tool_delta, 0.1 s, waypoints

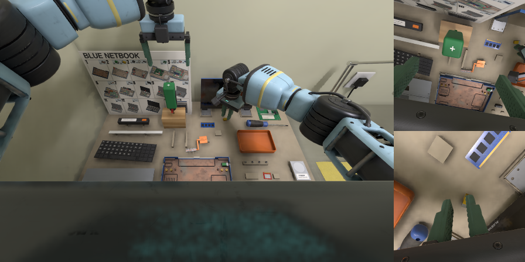R 136 538 475, 0 100 -1, -76 0 65, 20. L -90 274 472, 0 100 0, 100 0 0, 110. Base. Head 0 54. Camera 1417, 0 81 58, 100 0 0

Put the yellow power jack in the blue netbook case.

R489505502500500543500 B499501500 E496500
